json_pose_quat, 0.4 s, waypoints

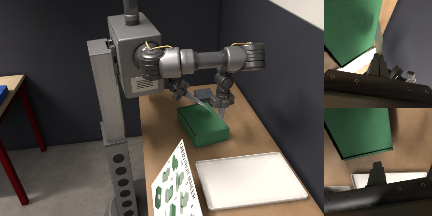R 434 -147 962, -1 0 -100, 100 3 -1, 0. L 357 20 982, 71 -48 -51, 59 1 81, 0. Base. Camera -151 -1258 1835, 20 81 -55, 96 -27 -5
{"right": {"position": [0.434, -0.147, 0.962], "rotation": [0.001, -0.697, -0.717, 0.003], "gripper": 0.000}, "left": {"position": [0.357, 0.020, 0.982], "rotation": [0.472, 0.685, 0.533, 0.154], "gripper": 0.000}, "base": [0.000, 0.000, 0.000]}

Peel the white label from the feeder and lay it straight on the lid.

{"right": {"position": [0.433, -0.142, 0.952], "rotation": [0.004, -0.697, -0.717, 0.006]}, "left": {"position": [0.366, -0.004, 0.967]}}
